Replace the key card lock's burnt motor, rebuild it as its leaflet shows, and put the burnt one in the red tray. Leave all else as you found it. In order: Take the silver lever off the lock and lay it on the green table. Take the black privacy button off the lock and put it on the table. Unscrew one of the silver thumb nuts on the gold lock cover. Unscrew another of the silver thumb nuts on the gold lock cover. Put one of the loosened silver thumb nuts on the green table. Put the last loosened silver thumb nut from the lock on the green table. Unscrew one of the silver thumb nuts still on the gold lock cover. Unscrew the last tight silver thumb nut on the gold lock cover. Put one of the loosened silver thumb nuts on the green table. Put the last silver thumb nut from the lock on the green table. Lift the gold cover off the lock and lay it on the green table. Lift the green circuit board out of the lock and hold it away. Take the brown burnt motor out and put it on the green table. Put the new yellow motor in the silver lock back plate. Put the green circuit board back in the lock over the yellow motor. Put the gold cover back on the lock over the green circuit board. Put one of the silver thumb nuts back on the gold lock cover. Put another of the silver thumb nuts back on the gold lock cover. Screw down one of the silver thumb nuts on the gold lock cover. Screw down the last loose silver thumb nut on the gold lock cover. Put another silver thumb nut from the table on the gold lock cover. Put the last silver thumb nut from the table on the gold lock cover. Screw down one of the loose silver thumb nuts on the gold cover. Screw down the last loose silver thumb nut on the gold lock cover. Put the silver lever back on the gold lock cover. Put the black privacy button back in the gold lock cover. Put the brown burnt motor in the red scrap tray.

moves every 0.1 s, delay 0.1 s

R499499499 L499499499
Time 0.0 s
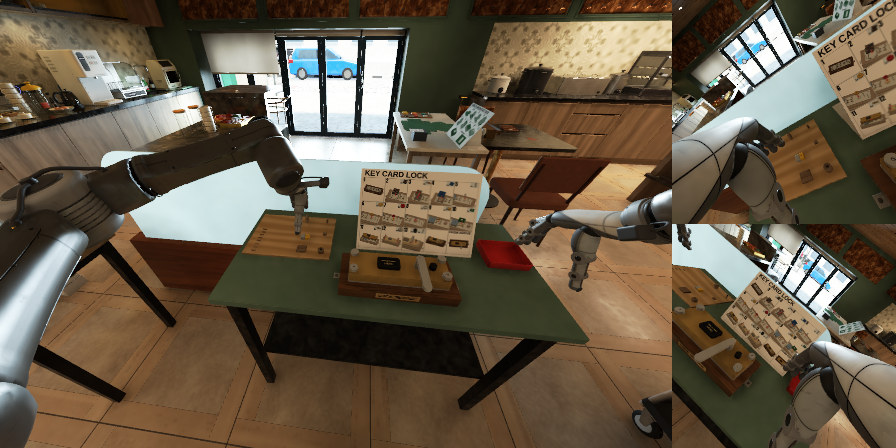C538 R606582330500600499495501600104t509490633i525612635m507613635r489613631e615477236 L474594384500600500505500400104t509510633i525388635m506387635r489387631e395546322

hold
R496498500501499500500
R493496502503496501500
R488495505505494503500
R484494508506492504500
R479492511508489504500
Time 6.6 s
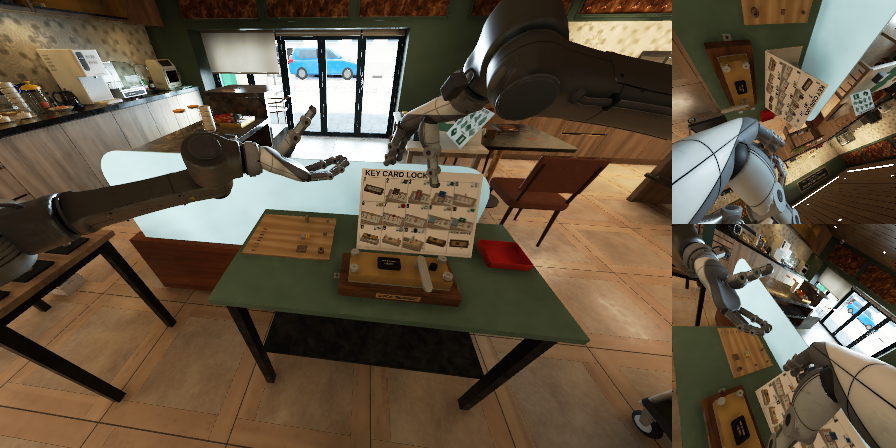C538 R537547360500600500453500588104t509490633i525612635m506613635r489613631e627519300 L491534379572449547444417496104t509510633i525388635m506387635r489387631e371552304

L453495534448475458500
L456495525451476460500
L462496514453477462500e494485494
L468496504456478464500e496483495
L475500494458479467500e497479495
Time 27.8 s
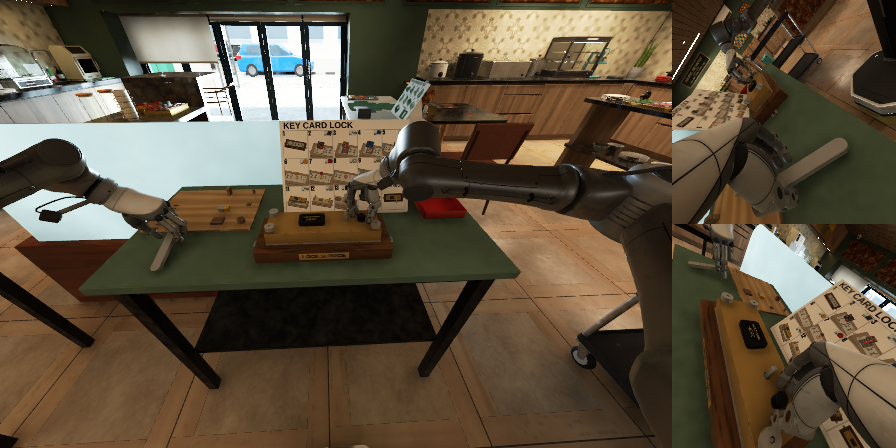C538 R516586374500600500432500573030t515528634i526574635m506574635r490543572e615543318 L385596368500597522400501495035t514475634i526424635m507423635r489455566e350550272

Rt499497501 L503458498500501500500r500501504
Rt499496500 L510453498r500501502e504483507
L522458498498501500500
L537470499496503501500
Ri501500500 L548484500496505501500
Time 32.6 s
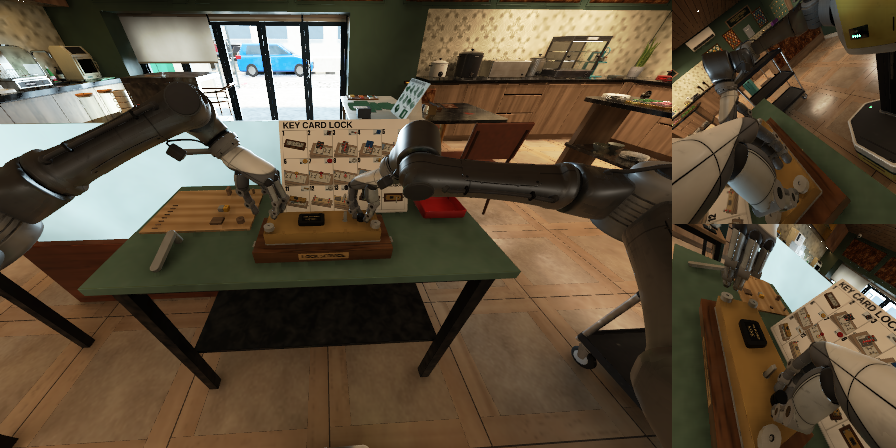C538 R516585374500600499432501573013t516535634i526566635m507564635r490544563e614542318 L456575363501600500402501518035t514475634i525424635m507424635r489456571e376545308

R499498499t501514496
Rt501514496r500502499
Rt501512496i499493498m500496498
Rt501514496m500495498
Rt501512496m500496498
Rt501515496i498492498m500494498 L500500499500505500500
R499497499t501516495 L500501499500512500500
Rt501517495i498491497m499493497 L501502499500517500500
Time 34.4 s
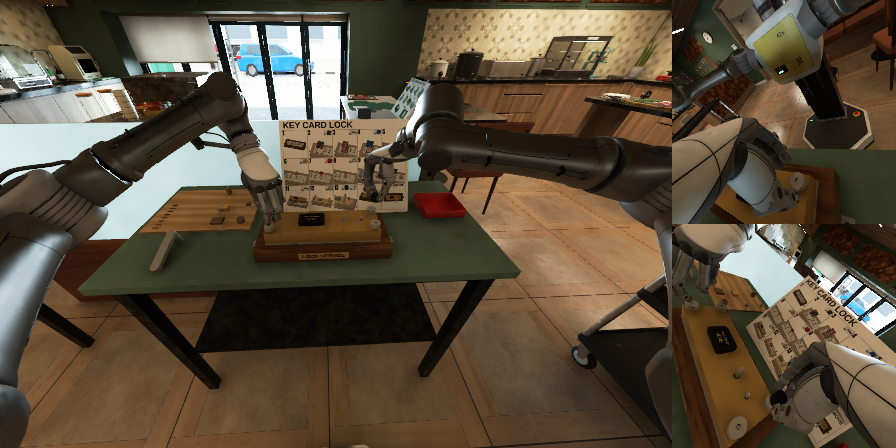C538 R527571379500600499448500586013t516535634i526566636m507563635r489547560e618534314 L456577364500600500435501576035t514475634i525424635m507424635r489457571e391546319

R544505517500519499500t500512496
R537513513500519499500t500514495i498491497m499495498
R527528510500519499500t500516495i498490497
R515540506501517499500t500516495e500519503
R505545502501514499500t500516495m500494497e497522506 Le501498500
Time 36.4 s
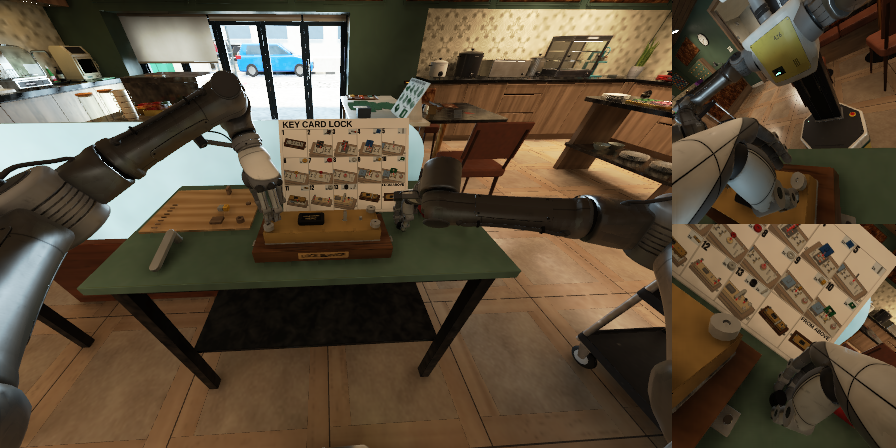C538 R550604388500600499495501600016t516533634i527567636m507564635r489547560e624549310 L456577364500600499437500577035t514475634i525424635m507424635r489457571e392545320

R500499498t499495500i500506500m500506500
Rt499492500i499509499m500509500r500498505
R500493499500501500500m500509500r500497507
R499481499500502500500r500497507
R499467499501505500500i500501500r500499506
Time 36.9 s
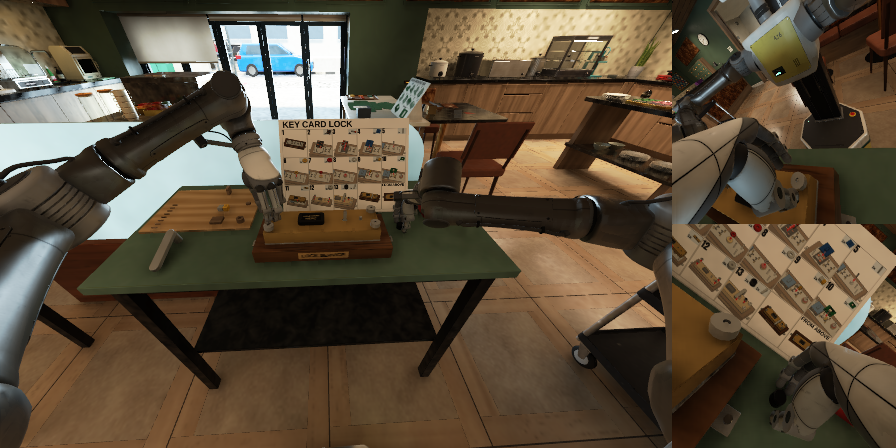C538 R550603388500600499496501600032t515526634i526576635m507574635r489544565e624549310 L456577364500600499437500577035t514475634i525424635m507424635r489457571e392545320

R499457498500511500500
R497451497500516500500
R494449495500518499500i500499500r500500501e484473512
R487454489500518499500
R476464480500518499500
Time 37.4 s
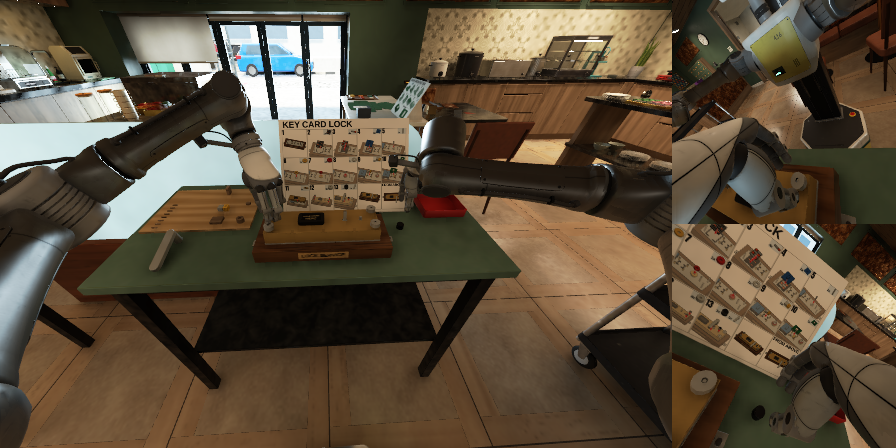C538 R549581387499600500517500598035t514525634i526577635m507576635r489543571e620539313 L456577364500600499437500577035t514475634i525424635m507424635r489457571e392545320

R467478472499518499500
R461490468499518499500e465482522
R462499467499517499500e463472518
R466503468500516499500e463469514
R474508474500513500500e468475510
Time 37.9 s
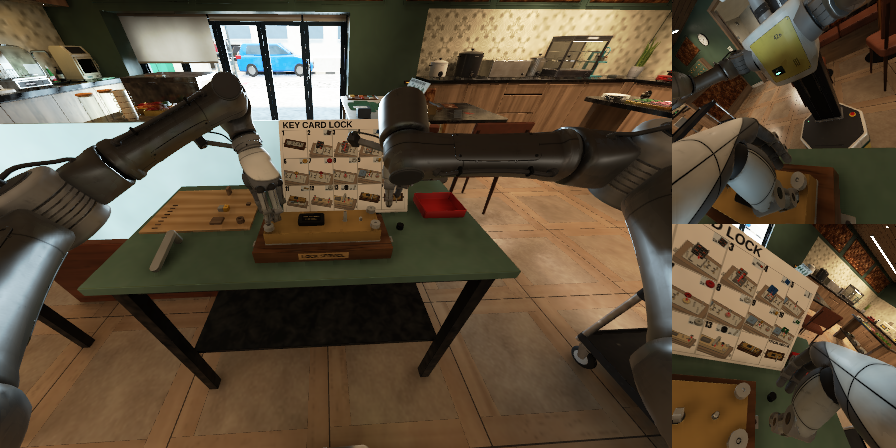C538 R533572373499600500549500587035t514525634i526576635m507576635r489543571e605527322 L456577364500600499437500577035t514475634i525424635m507424635r489457571e392545320

R484513484499507500500e479482505
R492512492499503500500e488490503
R498505497499501500500
hold
hold
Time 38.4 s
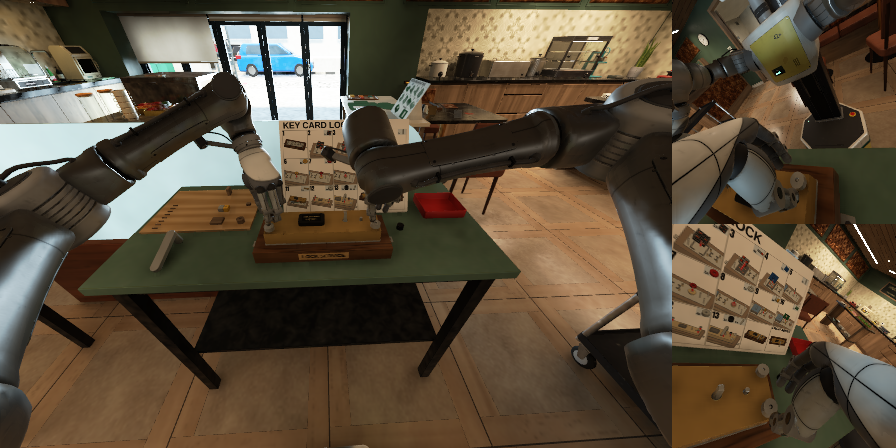C538 R525577366500600500560500580035t514525634i526576635m507576635r489543571e596519324 L456577364500600499437500577035t514475634i525424635m507424635r489457571e392545320

hold
R499510498e497499501 L500509497501499499500
R499519498e495498501 L501519496
R499519499e496502502 L500520497
R499514500 L500515497
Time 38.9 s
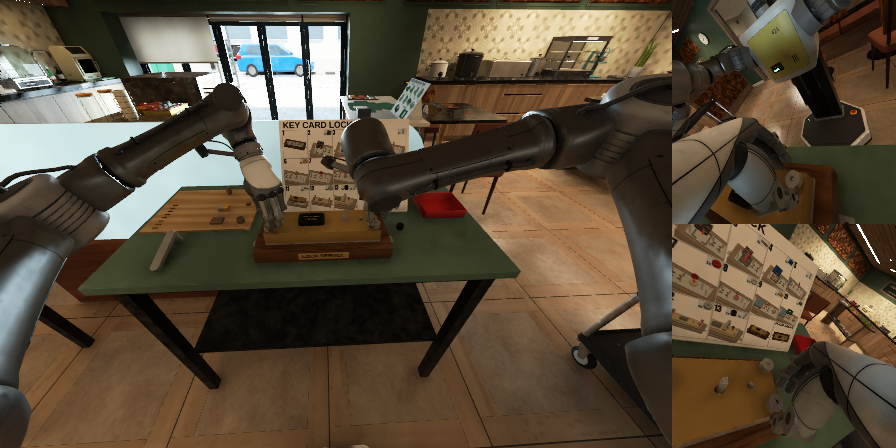C538 R525582366500600500559501580035t514525634i526576635m507576635r489543571e595517325 L457582363501600500436500577035t514475634i525424635m507424635r489457571e391547319

R500508500 L500507497
hold
hold
Rt500501500m500499500 Lt500497500i500502500m500502500
R501498499t501504500i500496500m500495500 L500499500t501494500i500505500m500505500
R501498499500499500500 L500499500500499500500
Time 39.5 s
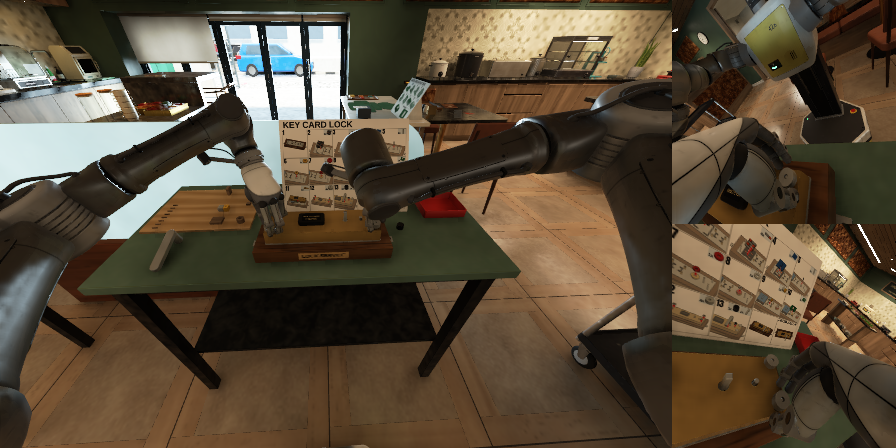C538 R525585366500600500559501580035t514525634i526576635m507576635r489543571e595519325 L457585363501600500436500577034t514474634i525424635m507425635r489457571e390550319

Rt501503500i500496500m500495500 Lt501495500i500505500m500505500
R500499498500498500500t500503500i500496500m500495500 L500499499500499500500t501496500i500505500m500505500
Ri500496500m500495500 L500499499500498500500t500501500i500505500m500505500
R500499499500497500500t500503500i500496500m500495500 L501499499500497500500t500501500i500505500m500505500
R500498499500495500500t500503500i500496500m500498500 L501499499500495500500t500498500i500501500m500501500
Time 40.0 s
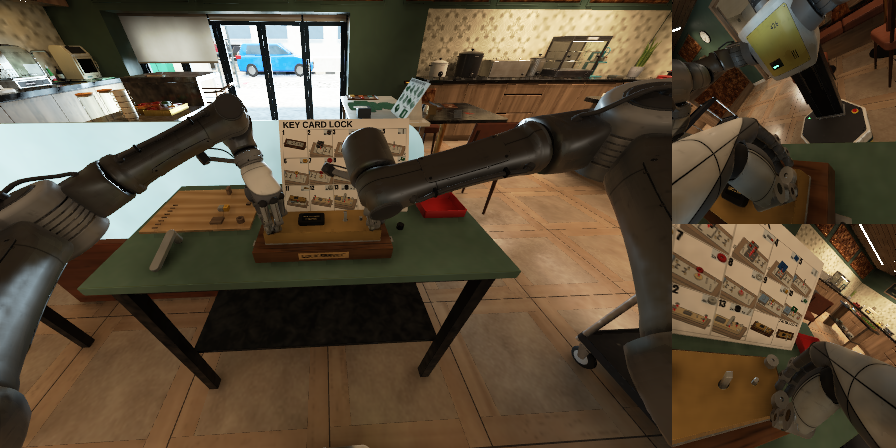C538 R525585366500600499558501582022t515530634i526569635m507568635r489543571e595519325 L457585363501600500434500576021t515469635i525432636m507432635r489457571e390550318

R500499499500490500500t500501500i500496500m500500499 L500499499500490500500t501489497i499504498m499503498r500500499
R500499499500485500500i499500500m500498499 L499499499500485500500t502481495i499507497m499506497r500500497
R500499499500476500500t501509498i499497499m500494498r500500499 L500499499500476500500t502477492i499510496m499510495r500500497
R500499498500468501500t501517495i499493497m500491497r500500497e530505485 L500499498501468500500t502477492i498511496r500500497e475497482
R501499498501464501500t502520494i499491497m499490496 L500498498501464500500t502478493m500510496r500500497
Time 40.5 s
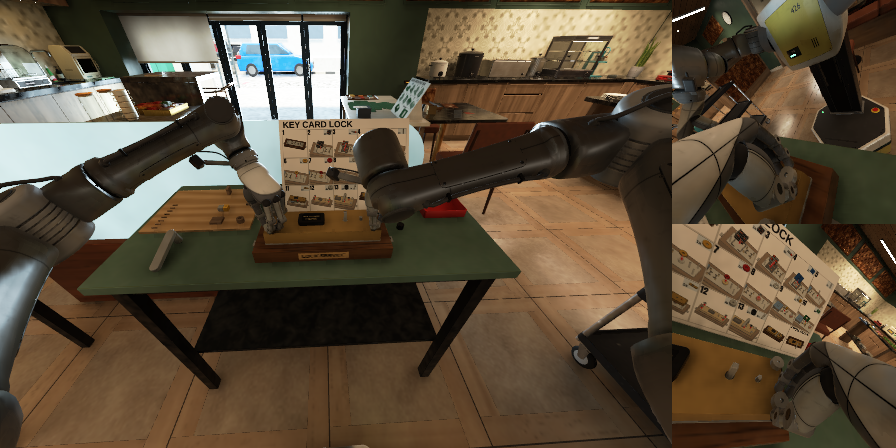C538 R525584366500600499536501593019t515531634i525567635m507566635r489543571e601520322 L457585363500600500418500557017t516467634i526434635m506434635r489456568e384550315

R501499498501464501500t502521493i499491497m499489495r500500497 L500498498500463499500t502478492r500500497
R501499499500464501500t501520493r500500497 L500498498500463499500t502477492r500500497
R501499500500464501500t501520493r500500497 L500498498500464499500t502477492r500499497
R501499500500464501500t501520493r500500497e519502484 L500498498501464499500t501478493r500499497e481490479
R501499500500464501500t501520493i498492497r500501497 L500499498501463499500t501478493
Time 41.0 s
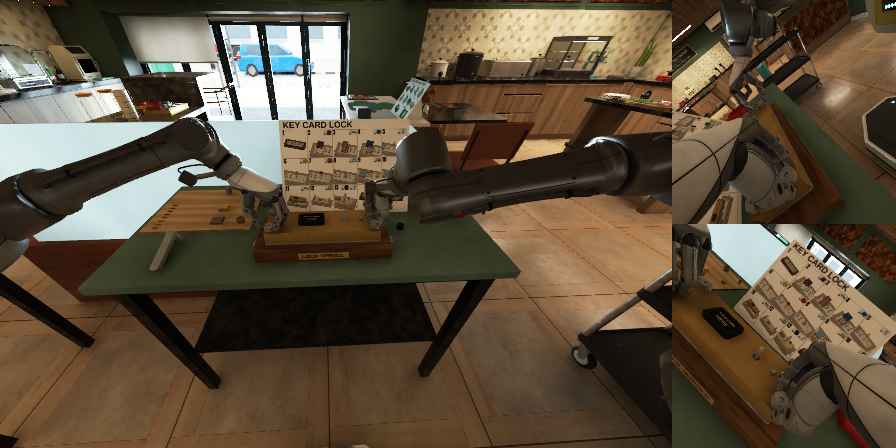C538 R524585366501600499470501595015t516534634i526565635m506565635r490543566e617524312 L456585363500600500400500494016t516467634i525434635m507435635r489456564e371547303

R501499500500463501500t501520493m500490496r500501497 L500499497501463499500t501478493r500499498
R501499500499464501500t501519493r500501497 L500499497500464499500t501478493
R501499500499464501500t501519493r500501498 L501499498500464500500t501478492i499512496r500499499
R501500500500464500500t501519494 L501499498501463500500t501478492r500499499
R500499500500464500500t501519494i498491497r499502499 L501498498501463500500t501479492
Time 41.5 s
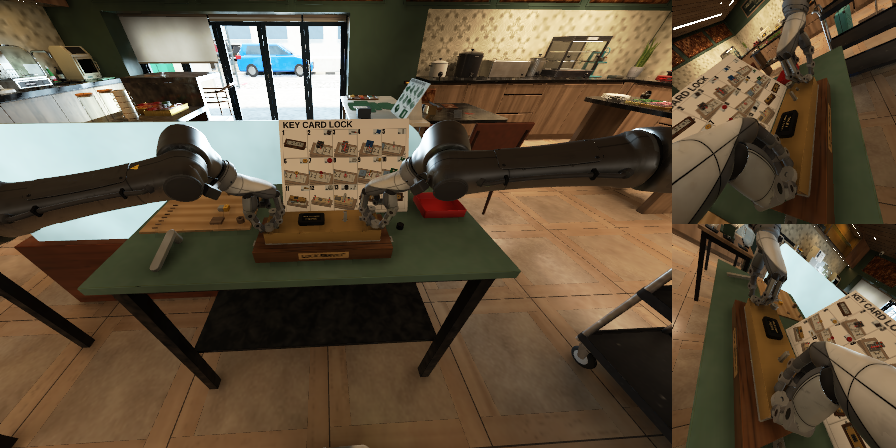C538 R524585366501600499416501555015t516534633i526565635m506565635r489545561e621522308 L456585363500600500426500432016t516466634i526433635m507434635r489454561e365543297

R500499500499464500500t500519494 L501498498500463500500t501479492
R500499500499463500500t500519493 L501499498500463500500t500479493
R500499499499463500500t500520493e481516521 L502499498501464500500t500479493i497512496
R500499499499464500500t500519494 L502499499500464500500t500479493
R499500499499464500500t500519494 L501499499500463501500t500479493
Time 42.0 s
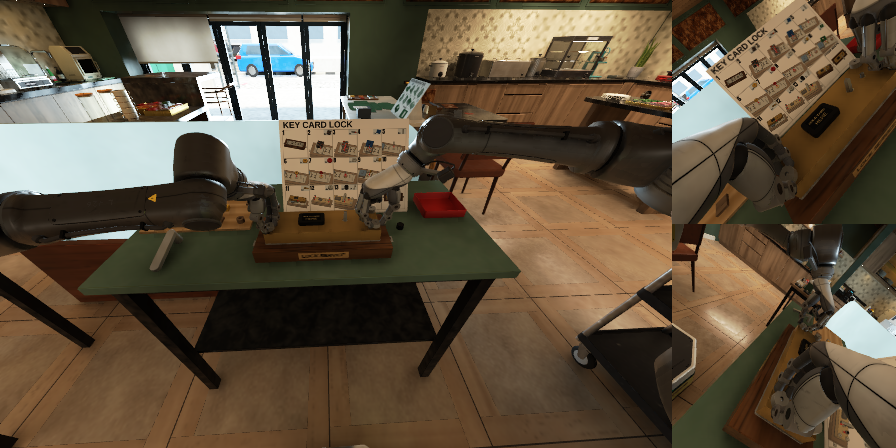C538 R524585366501600501400501490015t516534633i526566635m506565635r489547560e616528315 L456585363501600501486501401016t516466634i526433635m507434635r489454560e370545302

R500500499499463500500t500519494 L501499499500463501500t500479493e529497526
R500499499499463499500t500519493 L502499499500464501500t500479493e529488524
R499499499499463499500t500519494 L501499499499464501500t500478493e531473521
R499500499499466499500t499519494 L501499499499466501500t500478493e530465517
R499499499499479499500t499519494 L501499499500478501500t500478493
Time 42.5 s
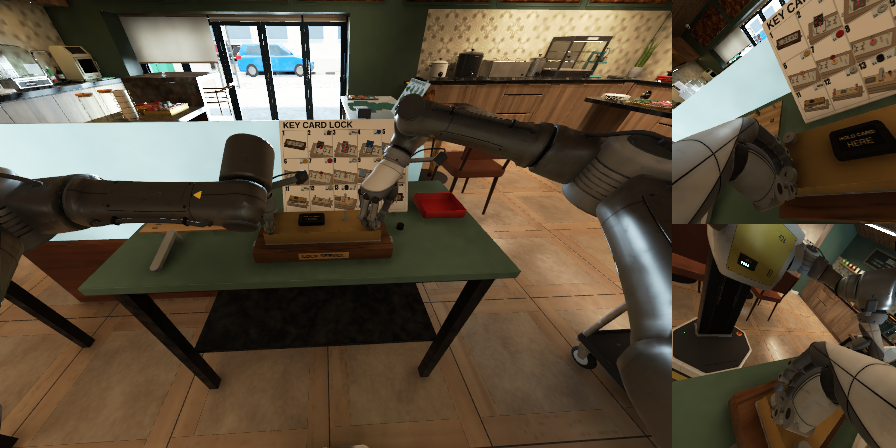C538 R524584366500600501429501430015t516534633i526566635m506565635r489547560e602534325 L456585363501600501551500414016t516467634i526434635m507435635r489454560e384539314

R499499499499492499500t499519494 Lt500478492
Rt499519494 Lt500478492
Rt499519493 Lt500478492
R499500499500500499500t499514495i499493498m500492497 Lt500483495i499509497m499507497e503498501
R499500499500501499500t500505499i499498499m500497499 L501499499500501500500t500494499i500503499m500502499e501492499
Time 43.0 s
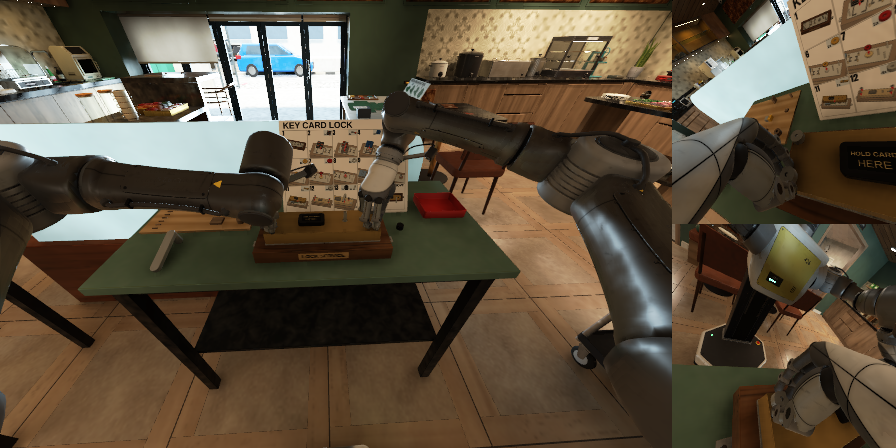C538 R524585366500600500443500418015t516534634i526566635m506565635r489547560e597536328 L456585363500600501566500425016t516467634i526434635m507435635r489454560e388534316

R500499498500503499500t500499500i500501500m500501500 L501499499500503500500t500501500i500499500m501500500e500491498
R500499499500506500500 L501499499500506500500m501500500e496492496
R500498499500509500500i500501500m500501500 L501498499500509500500t500501500i499500500m500499500
R500497499500514500500t500499500i500501500m500501500 L501497499500513500500i500499500e491496493
R500496499500519500500t500498500i500503500m500503500 L500496499500519500500t500503500i500498500m500497500
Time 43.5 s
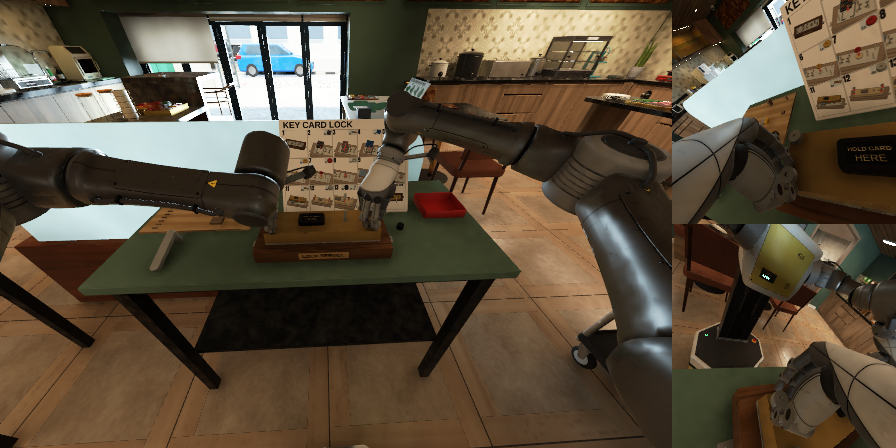C538 R524584366501600500437500423019t516532634i526568635m506567635r489547560e599535327 L456585363500600500560500420020t515468634i526431635m507433635r489454560e387529314

R500497498500530500500t499494500i499506500m500507500r500499503e523491485 L500497499500530500500t499506500i500493500m500492500r500501503
R500499498501541500500t499495500i499506500m501507500r501497506 L500499499500541499500t499505500i500494500m500491499r500502506e467514476
R500498498501546501500r501497507 L499499499500546499500m499495500r500502508
R500498499501547501500r500498507 L498498499501547499500m500499500r500501506
R501499499501547501500 L499499499501546499500m500501500r500501505
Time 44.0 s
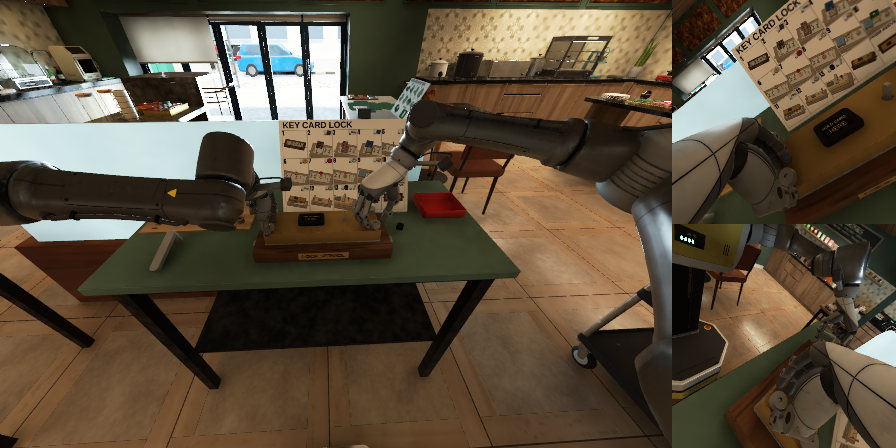C538 R524584366502600500404502473032t515526634i525575635m507575635r489544566e612529318 L457585363499600500503500400034t515474634i526425635m507423635r489456566e374532304

R501499499501546501500r500500503e517478478 L499499499500546499500m500501500
R500500498501545501500 L499499499500546499500
R500499498501544501500 L498499500500545499500
R499499498501545501500 L499500501500545499500
R500499499501546501500 L500499501500545499500
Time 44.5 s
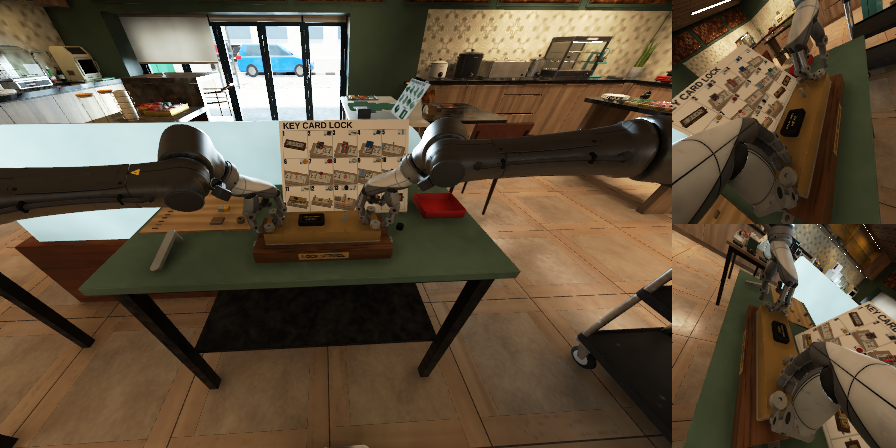C538 R524584367501600498416502555033t515526634i525575635m507575635r489543571e620519308 L456585363499600500426499433034t514474634i526425635m507424635r489457571e365532295

R499500499501547501500 L500498500499546499500
R499499499501547500500e479499518 L500498498499547499500
R499499500501547499500 L501499498499547499500
R500499500501547499500 L501499499499547500500e532514533
R500499499501547499500 L501499499499547501500
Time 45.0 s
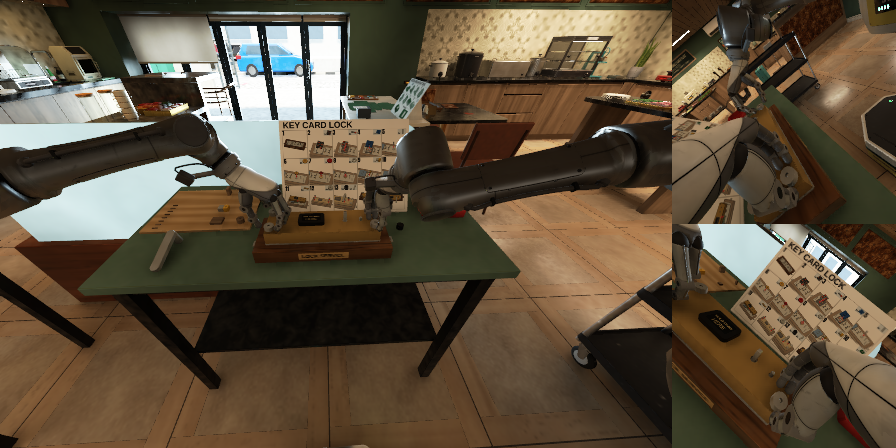C538 R524584366499600498487501599033t515526634i525575635m507575635r489543571e613519314 L456584363501600502401500512034t514474634i526425635m507425635r489457571e372537304

R500498499500546498500e455489523 L501499498499546501500e538506533
R500500499500537498500 L501501498499537501500e533500524
R500501499500526498500 L501501498499526501500
R500501498500514498500 L501501497499514502500
hold
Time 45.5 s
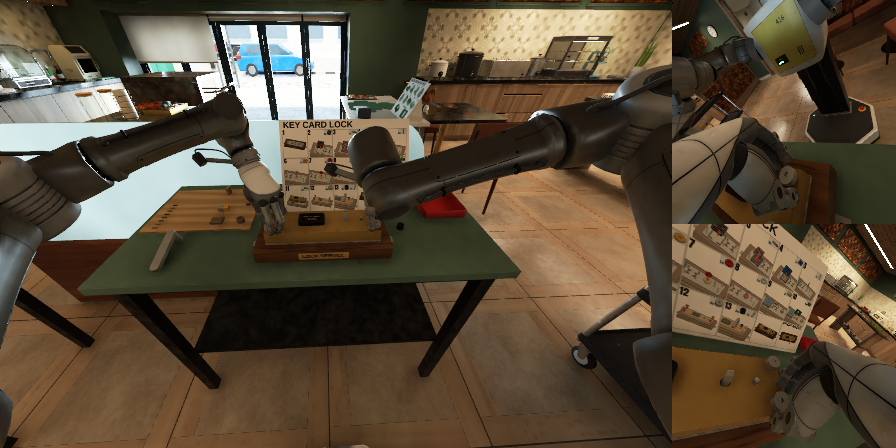C538 R525584366498600500556501583033t515526634i525575635m507575635r489543571e596515323 L456585363502600501433500574034t514474634i526425635m507425635r489457571e388539317

hold
hold
Rt500502500i500498500m500497500 L500499500t501496500i500503500m500503500
R501500500t501504500i500496500m500495500 Lt501495500i500505500m500505500
R501500499500499500500 L501499500500499500500t501495500i500505500
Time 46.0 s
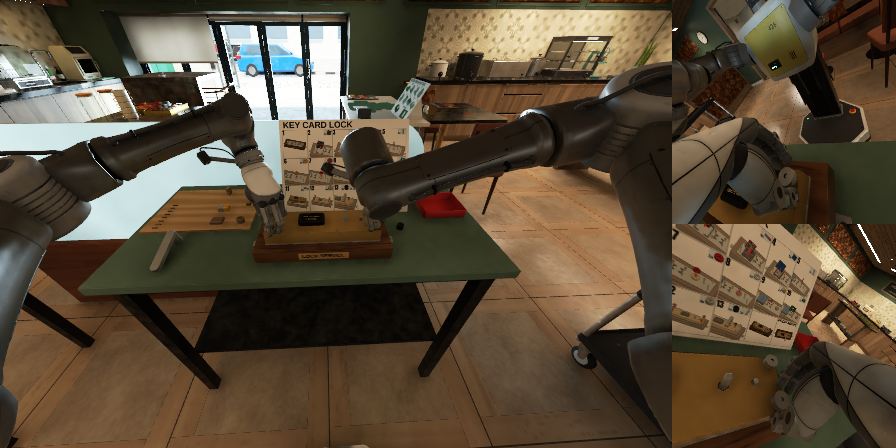C538 R525584366499600500559501580032t515526634i525575635m507574635r489543571e594515324 L456585363500600500436500577032t515473634i526425635m507425635r489457571e389540318

Rt500503500i500496500m500495500 L501499499t501495500i500505500m500505500
R501499499500499500500t500502500i500496500m500495500 L500499499500499500500i500505500m500505500
R500499499500498500500t500502500m500495500 L500499499500498500500t500501500i500505500m500505500
R500499499500497500500t500503501i500496501m500499500 L500499499500497500500i500501500m500505500
R500500499500495500500 L500499498500495500500t501494499i499502499m500501499
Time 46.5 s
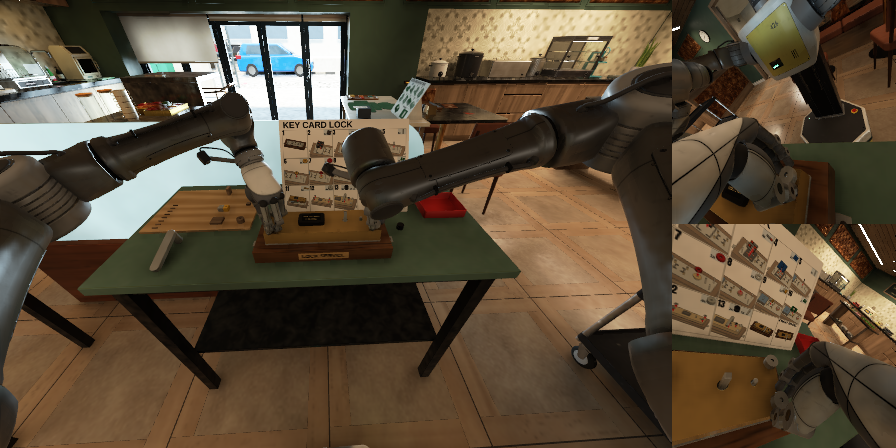C538 R525585366500600499558501582021t515530634i525568635m507567636r489543571e595515324 L457585363500600500435500576020t515469635i526433636m507433636r489457571e389540318

R500500499500490500500t500499500i500495500 L500499499500490500500t501487497i499505498m500504498r500499498
R500499499501485500500t500505499i500497499m500496499 L500499499500485500500t502481494i498508497m500507496r500500497
R500499499501476501500t501512497i499495498m500493498r500501498 L500499499500476500500t502482495r500500497e482495486
R500499498500468501500t502518494i499494497m499491496r500500497 L500499499500468500500t501483495i499509498m499508497r500500497
R501499498500464500500t502518494i499494497r500500497e531507483 L500499498501464499500t501483495r500500497
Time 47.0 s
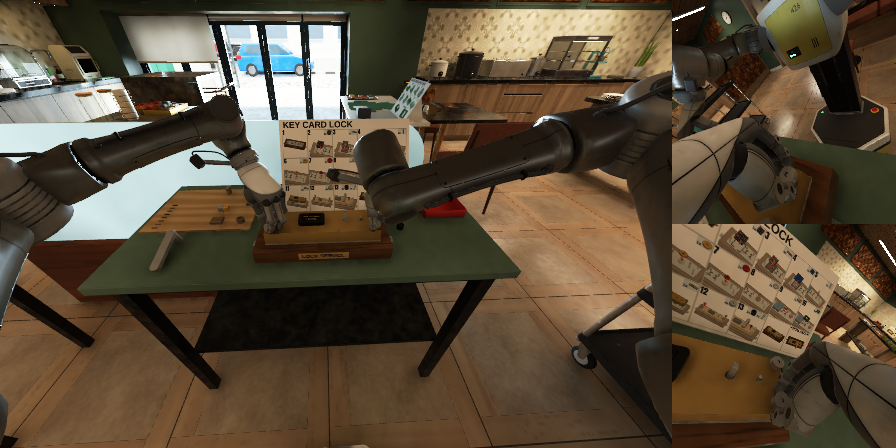C538 R525585366500600500536500593018t515532635i525565636m507566636r489544570e601517321 L457585363500600500418500557017t516467634i525433635m507434635r489457568e384538314

R501499499500463500500t502518495i499492498m500490496r500500497 L500499498501463499500t501483495i499509497r500500497
R501499499500463501500t501517495i499492498r500500497 L500499498500463499500t501483495r500499497
R502499499500464501500t501517495r500500497 L500499499500464499500t501483495r500499497e481486478
R501499499500464501500t501517495r500501497 L500499499501464500500t501483495r500499497
R501499499500464501500t501517495r500501497e516499486 L500499498501463500500t501483494m500506497
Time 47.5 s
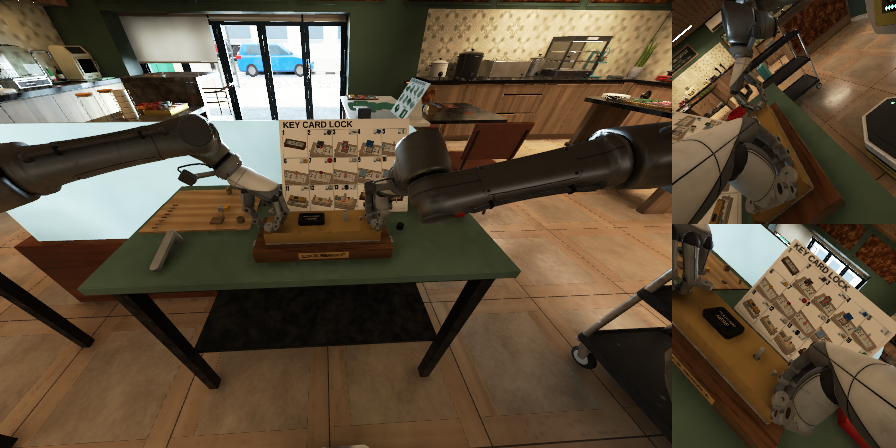C538 R524585366501600499470501595016t516533634i526565635m507567635r489544565e616520312 L456585363500600499400500494017t516467634i526434635m506435635r489456563e371533302

R501499499500463501500t501517495r500501497 L500499498501463499500t501483494r500499498
R501499500499463501500t501517495m499489496 L500499498501464499500t501483495
R502499500499464501500t501517495r500501498 L501499498501464499500t501483495r500498499
R502500500500464501500t501517495 L501499499501463500500t500483495
R501500501500464500500t501517495r500501499 L501499499501463500500t500483495
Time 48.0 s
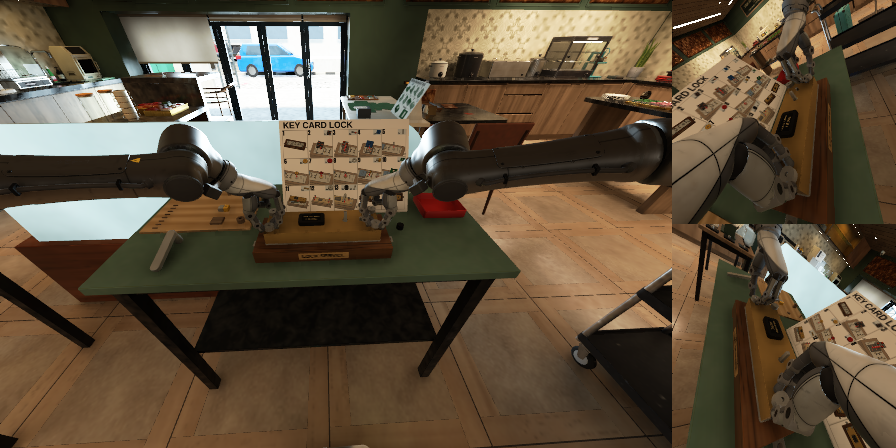C538 R524585366501600499416501555016t516533634i526565635m507567636r489545561e620518307 L456585363500600500426500432017t516467634i526433635m506434635r489454560e366527295

R501499501499464500500t501517495 L501500499501463500500t500484495
R501499500499463500500t501517495 L501500499500463500500t500484495
R501499500499463501500t501517495 L501500499500464500500t500484495
R500499500499463500500t501517495e478517523 L501499499500464501500t500483495e522497522
R500499500499463500500t501517495 L502499499500463501500t500483495
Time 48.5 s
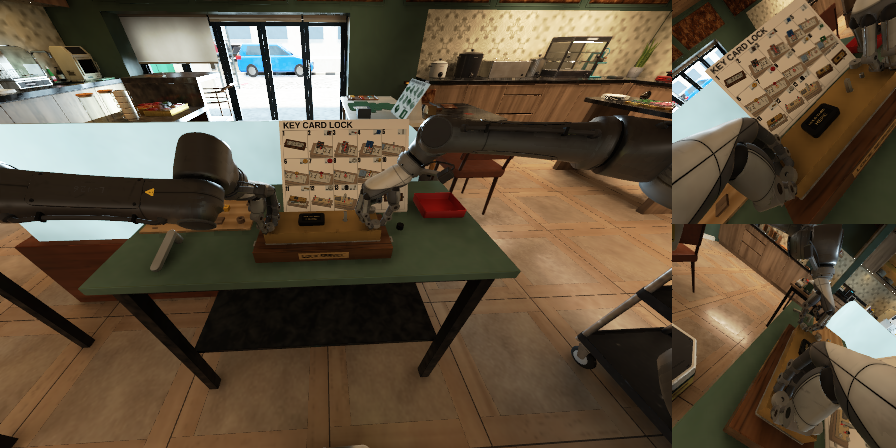C538 R524585366501600500400501490016t516533634i526565635m507567636r489546560e615526315 L456585363501600500485500401017t516466634i526433635m506434635r489453560e370529300

R500499501499464500500t501517495 L502500499500463501500t500483495
R500499501500464500500t501517495e468511523 L501500499500464501500t500483495m500506498
R500500500500463499500t501517495 L501500499500464501500t500483495
R499500500500466499500t501517495 L501500499500466501500t500483495e533487520
R499499500499478499500t501517495 L501500500500478501500t500484495
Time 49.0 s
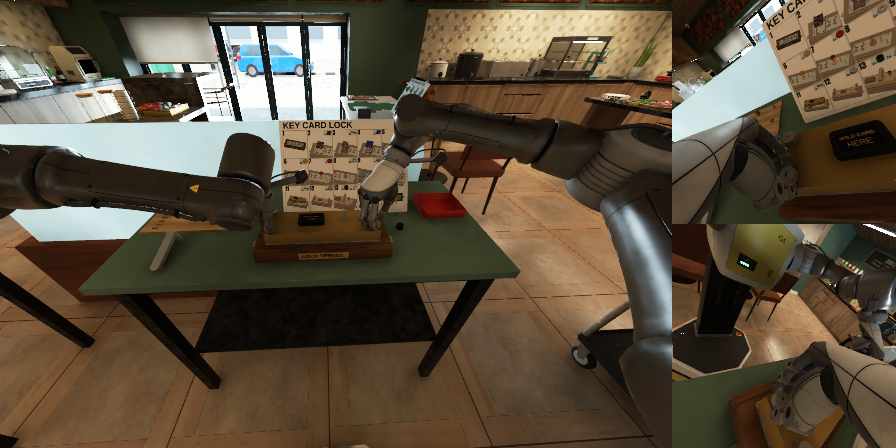C538 R524585366500600501429501430016t516534634i526565635m507567636r489546560e601532326 L456585363501600501551500414017t516466634i526433635m507434635r489453560e384527312

Rt501517495 Lt500483495
Rt501517495 Lt500483495
Rt501517495 Lt500483495
Rt501517495 L500499499500500500500t500483495
Rt501517495 Lt499483495
Rt501517495 Lt499483495
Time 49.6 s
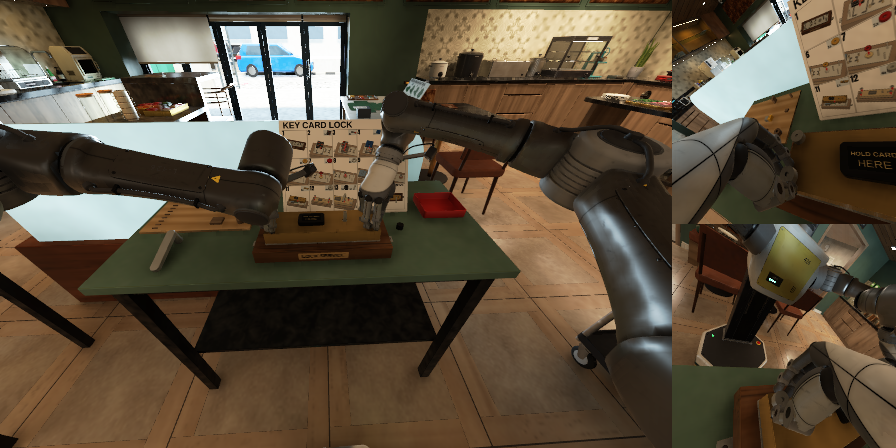C538 R524585366500600500443500418016t516533634i526565635m507567636r489546560e596533328 L456585363501600501566500425017t516467634i526433635m507434635r489453560e389523314

Rt501517495 Lt499483495
Rt501514496i498493498m499490496 Lt499486496i498508498m500505498
R499499500500501500500t500506498i499497499m500496498 L500500500500501500500t500494498i499503499m500502499
R499499500500503500500t500499500i501500500m501500500 L501500500500502501500t500501500i500500499m500499500
R499499500500505500500i500501500m500501500 L501499500500505501500i500499500
R500498500500508500500i500501500 L501498500500508500500m500499500
R500497499500513500500t500499500m500501500 L500497499500512500500t500501500i500499500m500499500
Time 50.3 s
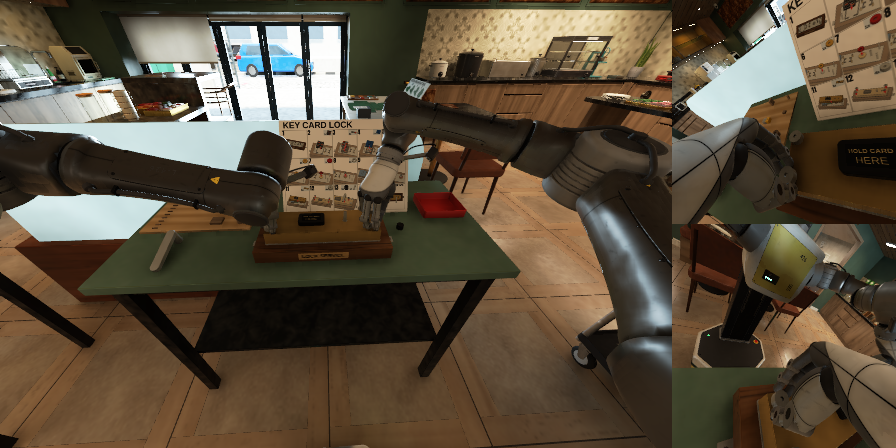C538 R524585366500600500439500421020t515532634i526567636m507569636r489546560e597533328 L457585363500600501562501421020t515468634i526432635m507433635r489453560e389523314

R500496499501518500500t500498500i500501500m500502500 L500497499500517500500t500502500i500498500m500498500
R500497499501528500500t499495500i499507499m500506499r500499502e521493487 L500498499500528500500t499505500i500494500m500493500r500501502
R500498498500539500500t499494500i499509499m500506499r500499506 L500499498500539499500i500494500r500503506
R500498498500545500500t499497500i499508499r500497507e532486476 L499498498500545499500r500503507e465507471
R500498499501547501500i500502500m500501500r500498507 L499498499500547499500r500502507
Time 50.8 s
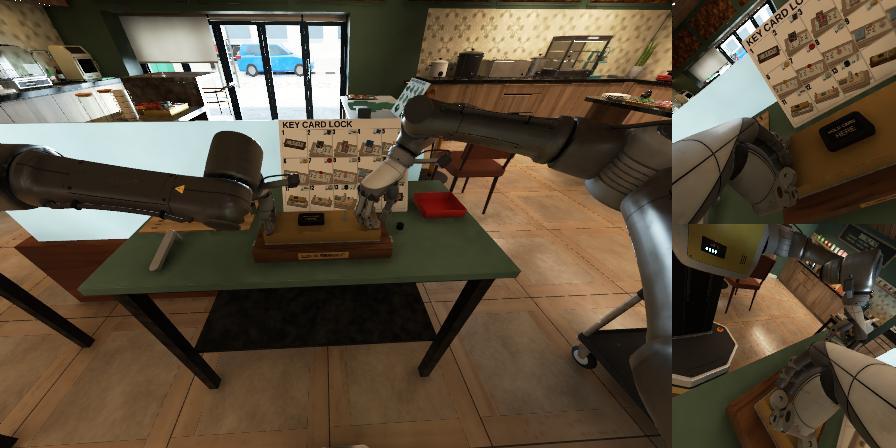C538 R524584366502600500408502461033t515526634i526575635m507575635r489545564e607530321 L457584363500600500516500401032t515473634i526426635m507426635r489455564e379525307

R501499499501547501500r500499505e524477474 L499499499501547499500r500501505
R501500499501547501500 L499500499501547499500i499500500
R500499499501545501500 L499499500500545499500r500500502
R500499498501543501500r500500501 L499498500500543499500
R500499497501543501500 L499498500500543499500
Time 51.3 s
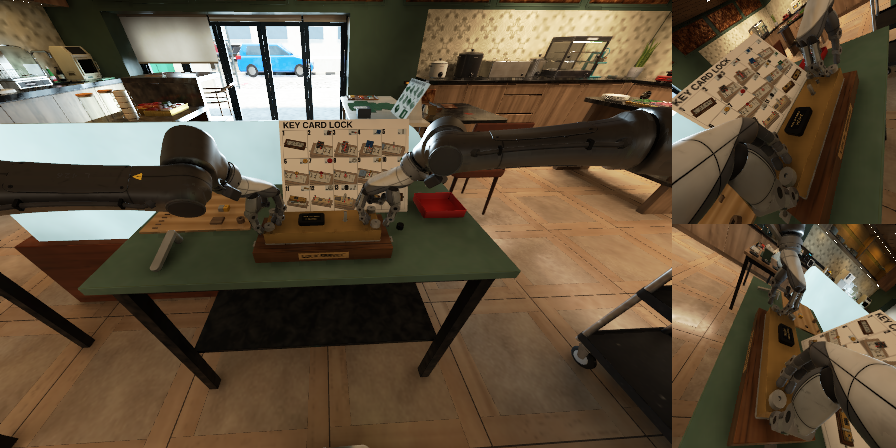C538 R525584367502600498410502544033t515526634i526576635m507575635r489543571e619518309 L457584363499600500435499424033t515474634i525425635m507425635r489457571e367526295

R500499497501544501500 L499499500499544499500
R499499499502545500500 L501499500499545499500
R499500500502546500500 L501499500499546499500e517514524
R499499500501547500500e475495520 L501499499499547499500
R500499499501547499500 L502498498499547500500
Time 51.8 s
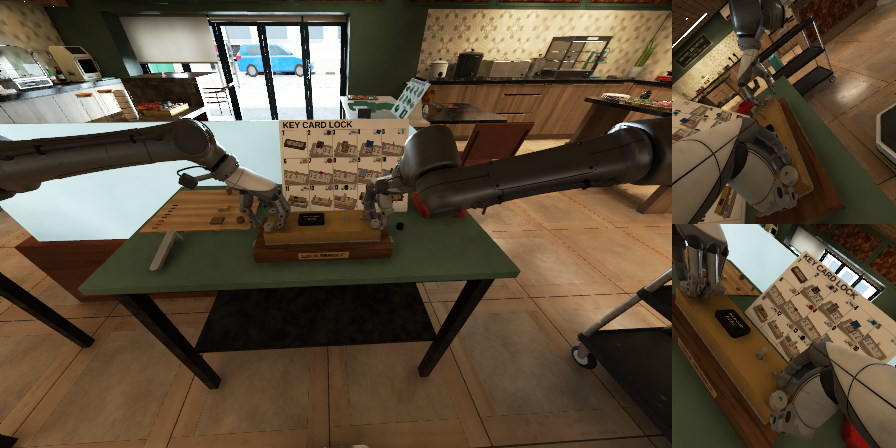C538 R525584366499600499473501596033t515526634i526576635m507575635r489543571e617517310 L456585363500600501400500496033t515474634i525425635m507425635r489457571e370529300

R500498499501547499500 L502498498499547500500
R500499499500547499500e456490524 L501499499499547501500
R500500500500540498500 L501500499499541501500
R499501499500530498500 L501502498499530501500
R500501499500518498500 L501502498499518501500
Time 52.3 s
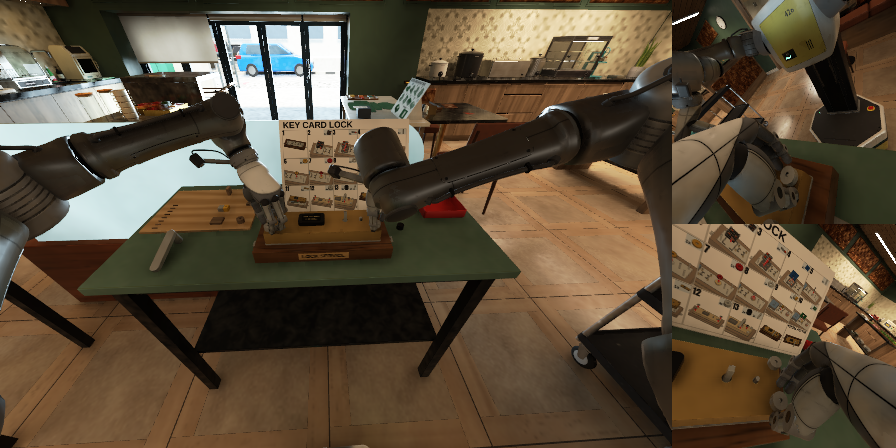C538 R525584366498600499550501587033t515526634i526576635m507575635r489543571e598512320 L457585363501600501428500570033t515474634i525425635m507425635r489457571e385537315

R500500499500508498500 L501500499499508501500
L501499499
hold
hold
R500498499t501504500i500497500m500496500 Lt501496500i500502500m500503500
R500498498t501505500i500496500m500495500 L500499498t501494500i500504500m500505500
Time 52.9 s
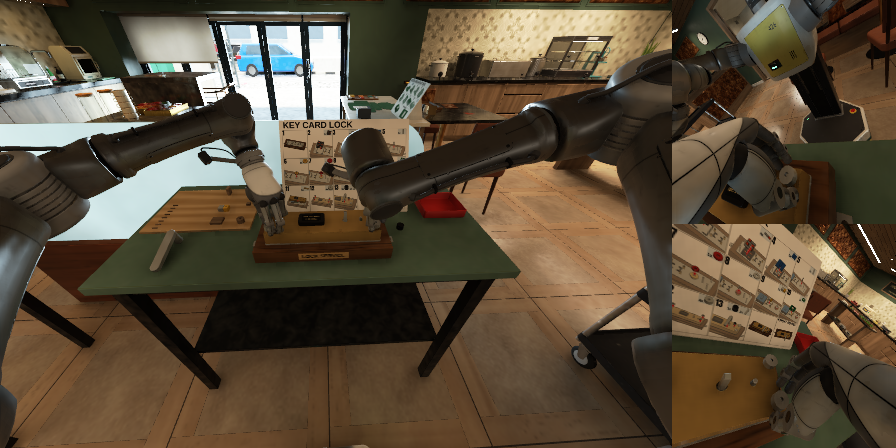C538 R525585366500600499559501580033t515526634i526576635m507575635r489543571e593512323 L457585363501600500436500577033t515474634i525425635m507425635r489457571e390538318

Rt501505500i500496500m500495500 L500499498500499501500
R501499499500499500500t501504500i500496500m500495500 Lt501496500i500504500m500505500
R501499499500498500500t501504500i500496500m500495500 L501499498500499500500t500501500i500504500m500505500
R500500499500498500500t500499500i500496500m500494500 L501499498500498500500i500504500m500505500
R500500499501497500500i500496501m500499500 L500499499500497500500i500504500m500505500e499498498
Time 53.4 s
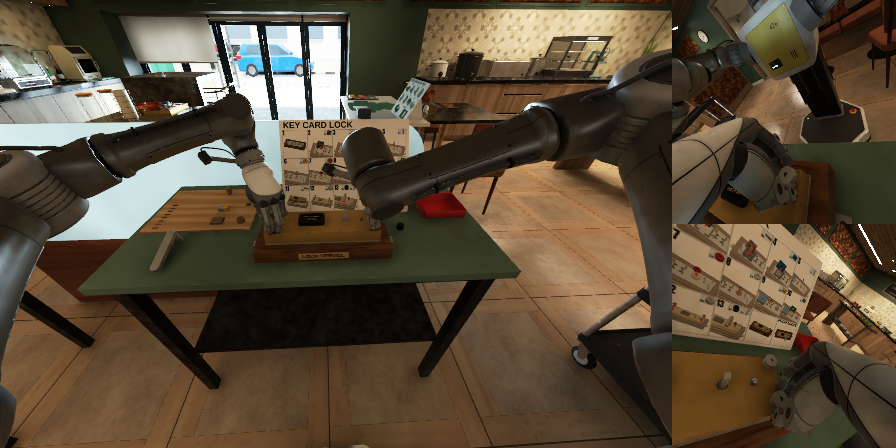C538 R525584366500600499558501581021t515531635i526569635m507568636r489543571e594512323 L457585363500600500435500576022t515470635i525431635m507432635r489457571e390538318

R500500499500495500500i500496500 L500499499500495500500i500504500m500502500
R500500499500490500500i500494500 L500499499500490500500i500504500m500499500
R500499499500485500500t501505499i499497499m500496499 L499500499500485500500t501492498i500501499m500503498r500500499
R500499499500476501500t501512497i499495498m499493497r500500498e522503490 L499499499500476500500t501486496i499504498m500507497r500500497
R500499498500468501500t502518495i498492496m499491496r500500497 L500499499501468499500t502481495i499507497m500510496
